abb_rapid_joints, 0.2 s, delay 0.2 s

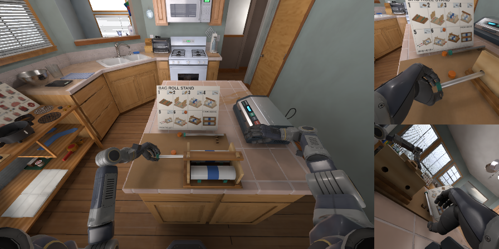R joints 45 68 -53 17 122 -101 -117, 579 -347 1017, 29 57 -77, 8 79 61, 52, tips 15 13 124, 21 80 125, 4 80 125, -13 81 122, -27 83 110. L joints 40 15 -29 101 43 -78 7, 499 159 971, -1 -59 -81, -100 1 0, 22, tips 15 -30 124, 21 -68 125, 3 -65 124, -12 -62 121, -28 -64 109. Torso joints 664. Base. Head 0 41. Camera 118 -1 1533, 75 0 -66, 0 -100 0
T_ROB_R: MoveAbsJ [45.1,67.7,-52.8,16.6,121.6,-101.3,-116.6], vmax, fine, tool0;
T_ROB_R: g_MoveTo 52.1;
T_ROB_R: Set_thumb [15.1,12.8,124.0];
T_ROB_R: Set_index [21.0,79.9,125.1];
T_ROB_R: Set_middle [3.9,79.8,124.7];
T_ROB_R: Set_ring [-12.6,80.7,121.9];
T_ROB_R: Set_little [-27.3,82.6,109.6];
T_ROB_L: MoveAbsJ [40.2,15.2,-29.2,101.0,42.9,-77.7,7.3], vmax, fine, tool0;
T_ROB_L: g_MoveTo 22.0;
T_ROB_L: Set_thumb [15.0,-29.5,124.0];
T_ROB_L: Set_index [20.7,-68.0,125.5];
T_ROB_L: Set_middle [3.5,-64.9,124.4];
T_ROB_L: Set_ring [-12.1,-61.8,121.3];
T_ROB_L: Set_little [-27.9,-63.6,109.4];
Set_torso [664.3];
Set_base [0.0,0.0,0.0];
Set_head [0.1,41.3];

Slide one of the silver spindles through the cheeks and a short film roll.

T_ROB_R: g_MoveTo 51.8;
T_ROB_R: Set_thumb [15.2,13.5,124.0];
T_ROB_R: Set_index [21.0,79.8,125.1];
T_ROB_R: Set_middle [3.9,79.9,124.8];
T_ROB_R: Set_ring [-12.6,80.8,121.9];
T_ROB_R: Set_little [-27.2,82.6,109.6];
T_ROB_L: MoveAbsJ [35.3,14.6,-31.5,103.7,38.5,-75.6,14.3], vmax, fine, tool0;
T_ROB_L: g_MoveTo 7.1;
T_ROB_L: Set_thumb [16.2,-41.2,120.4];
T_ROB_L: Set_index [20.2,-56.9,122.6];
T_ROB_L: Set_middle [3.7,-63.3,123.8];
T_ROB_L: Set_ring [-12.2,-62.2,121.4];
T_ROB_L: Set_little [-27.8,-64.0,109.4];
Set_head [0.0,41.3];
